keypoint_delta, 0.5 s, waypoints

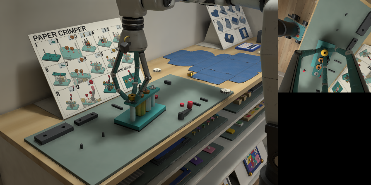R -23 374 828, -2 100 -1, -72 -1 70, 23, tips 0 -18 200, 16 9 200, -14 10 200. Base. Camera 485, 0 40 92, 100 1 0

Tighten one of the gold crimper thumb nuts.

R499500502526500527480500464t500495500i505503499m494502500 B500500500
